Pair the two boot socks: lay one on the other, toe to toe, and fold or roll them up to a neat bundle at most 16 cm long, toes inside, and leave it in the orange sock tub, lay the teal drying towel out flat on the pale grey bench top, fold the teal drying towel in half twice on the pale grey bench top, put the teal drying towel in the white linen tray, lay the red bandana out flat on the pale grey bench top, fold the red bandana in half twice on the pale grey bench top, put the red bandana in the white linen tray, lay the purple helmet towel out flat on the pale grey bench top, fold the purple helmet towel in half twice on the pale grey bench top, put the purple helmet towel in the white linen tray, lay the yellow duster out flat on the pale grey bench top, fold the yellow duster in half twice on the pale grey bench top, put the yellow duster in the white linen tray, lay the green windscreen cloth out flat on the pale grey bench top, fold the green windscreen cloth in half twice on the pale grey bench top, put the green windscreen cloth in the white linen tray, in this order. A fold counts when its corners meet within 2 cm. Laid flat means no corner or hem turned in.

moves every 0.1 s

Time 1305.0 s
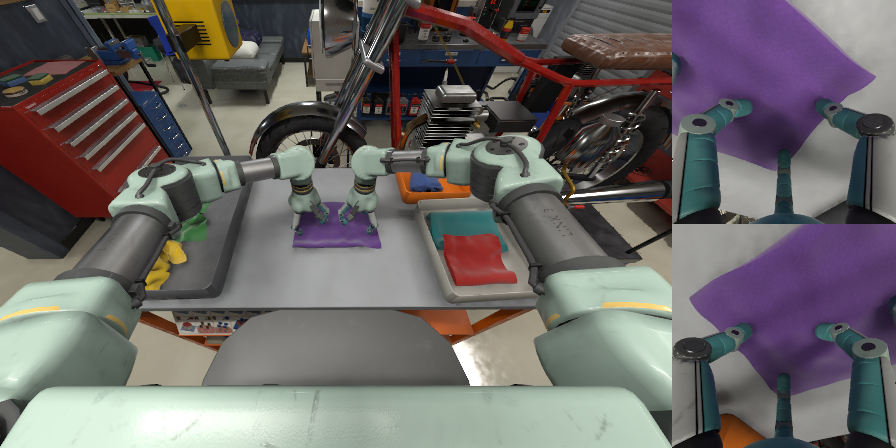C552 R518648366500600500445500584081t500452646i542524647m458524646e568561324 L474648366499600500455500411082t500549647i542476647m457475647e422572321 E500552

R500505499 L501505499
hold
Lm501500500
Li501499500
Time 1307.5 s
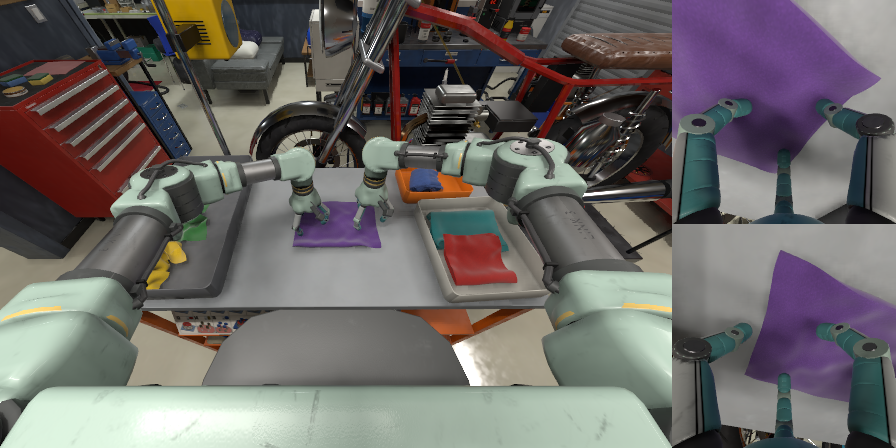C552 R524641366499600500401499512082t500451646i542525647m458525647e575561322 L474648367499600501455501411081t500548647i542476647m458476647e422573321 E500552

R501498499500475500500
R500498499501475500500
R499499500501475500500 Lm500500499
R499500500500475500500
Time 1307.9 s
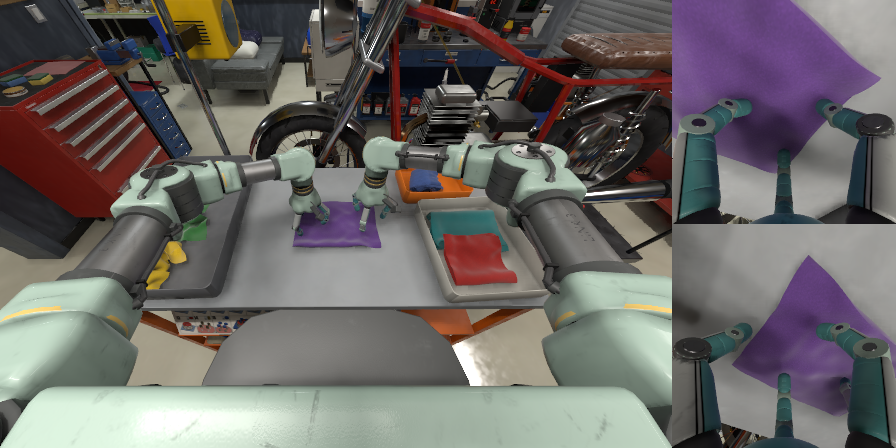C552 R524641366499600500401499487082t500451646i542525647m458525647e576563322 L474648367500600501455501411081t500548647i542476647m458476647e422573321 E500552

R498500500500476500500 Li501499500
R497501500500476500500
R496501499500475500500
R496501500500475500500 Lm500500501
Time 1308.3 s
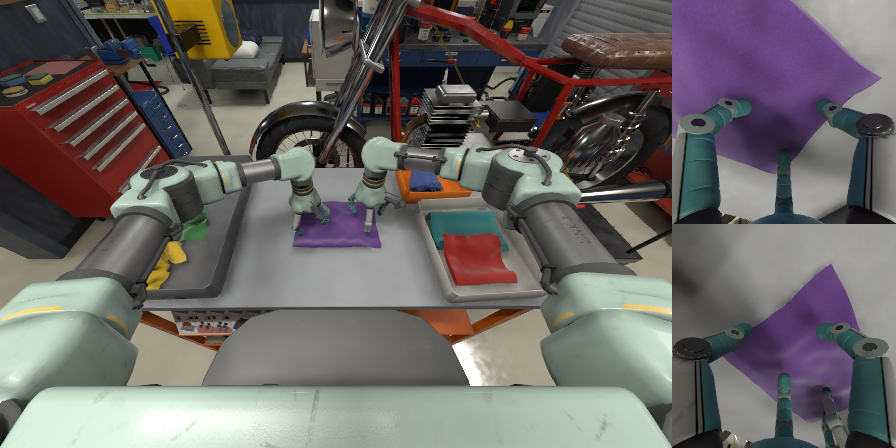C552 R523641366499600500410499457082t500451646i542525647m458525647e575565322 L474648367500600501455500411081t500548647i542476647m458476646e422573321 E500552

R496502500500475500500
R495502500501475500500
R494503499501475500500
R494503499500475500500e490505501 Lt500501500
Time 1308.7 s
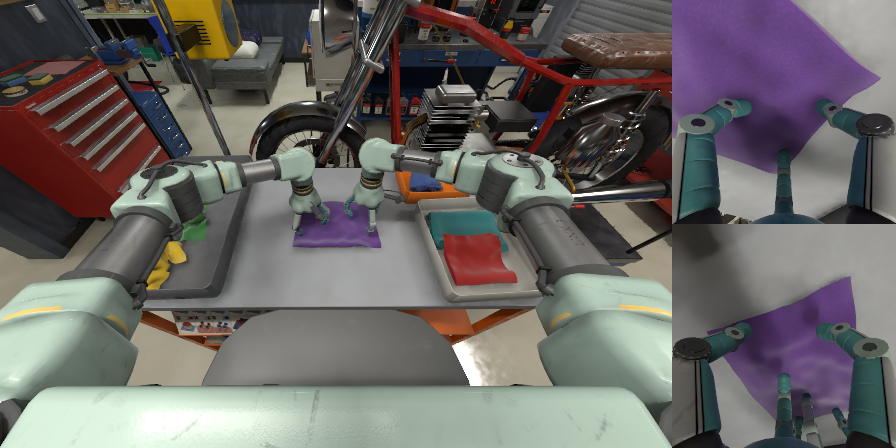C552 R522642367499600500426499433081t500451646i542525647m458525647e574567322 L474648367500600501455500411081t500548647i542476647m458476647e422573321 E500552

R493504499500475500500
R493505500500476500500
R493508500500479500500
R494509499500483500500
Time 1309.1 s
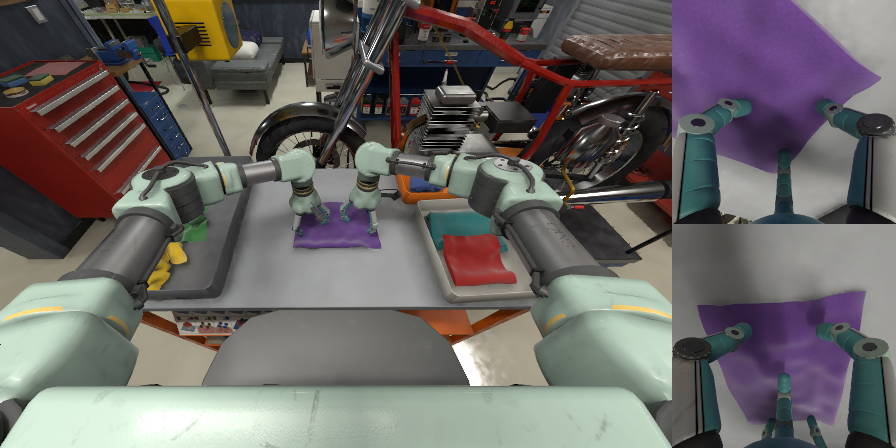C552 R519645367499600499447499415081t500451646i542525647m458525647e571570322 L474649367500600501455500411082t500549647i542476647m458476647e422573321 E500552

R496507499501489500500
hold
hold
hold
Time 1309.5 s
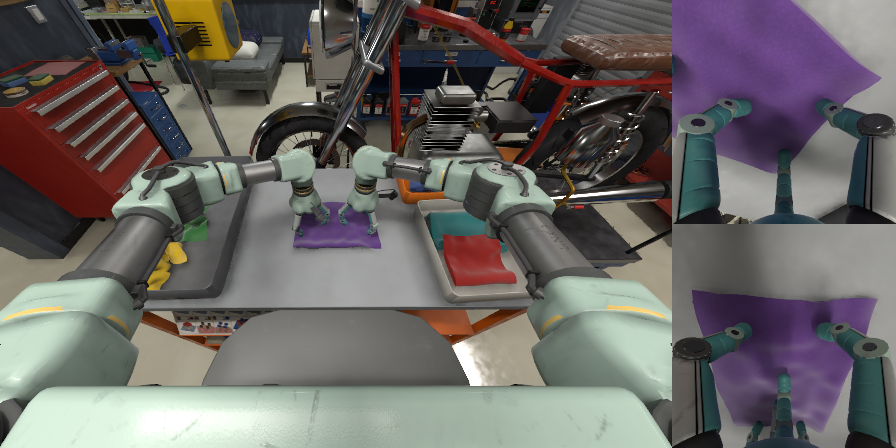C552 R518647367500600500455500411081t500451646i542525647m458525647e570572321 L474649367500600501455501411082t500549647i542476647m458476647e422573321 E500552

R500503499 Lt500499500
R499506499 L499502498
R499506499
hold
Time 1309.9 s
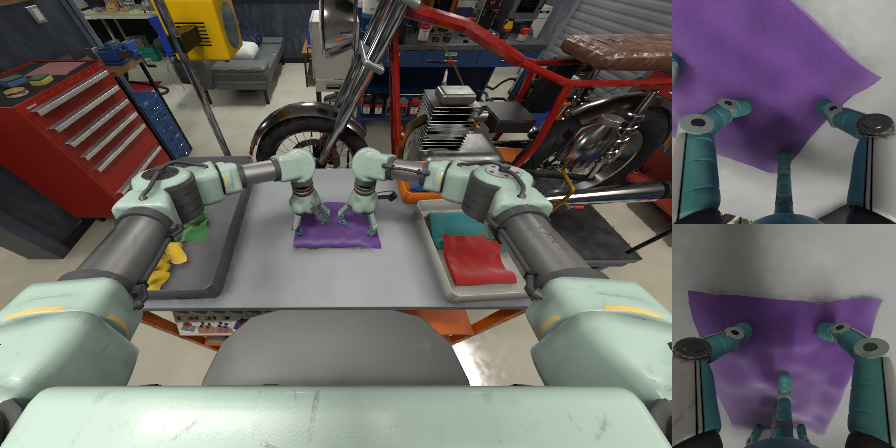C552 R518649367500600500455500411082t500452646i542525646m458525646e570573321 L474649367500600501455501411082t500548647i542475647m458476647e422573321 E500552

hold
R500501498500501500500 L500502499499501500500
R500500496500504500500i500499500 L500502501499504500500
R499500493500507500500 L499502504499508500500
R499501489500512500500 L499502508500513500500t500501500
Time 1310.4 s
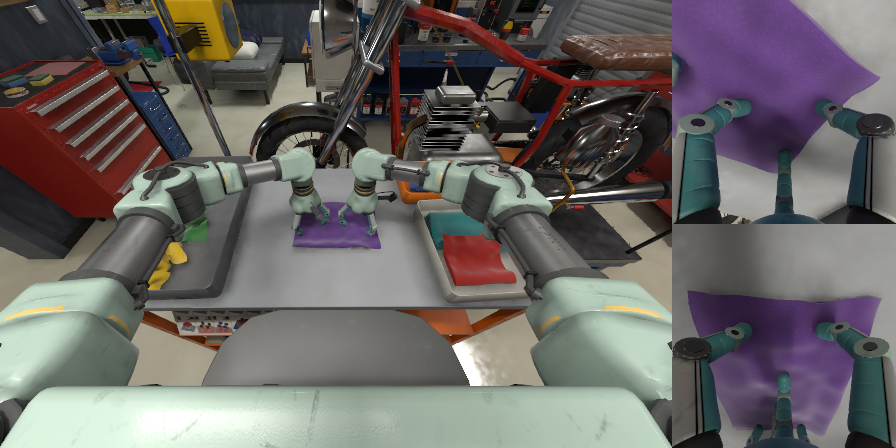C552 R518649367500600500452499412081t500451646i542524646m458524646e570573322 L474649368500600501452500412081t500548647i542475647m458477646e423574322 E500552

R498501486500517500500 L499502512500517500500
R498501484500520500500 L500503513500519500500i499500500
R497501483500521500500i500501501 L501503513499520500500
R496501482500521500500i500502501 L502502512499521500500m500498500
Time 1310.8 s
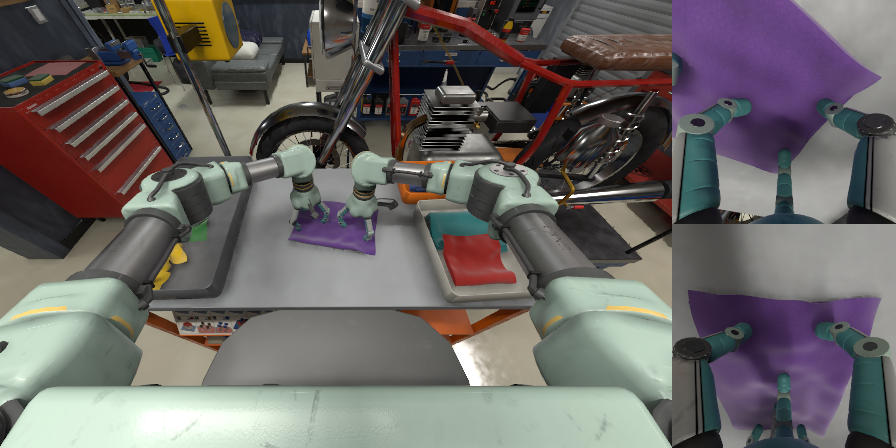C552 R517649363500600500436500423081t500451646i542523646m458524646e572572321 L474649372500600501436501423082t500549646i543476647m458477646e426575322 E500552

R494501482500521500500m500500501 L502502511500521500500t500499500
R493501481500521500500 L503502510500521500500m499497501
R492502481500521500500 L504502509500521500500
R492502479500521500500i501502501 L505501507500521501500t500499501
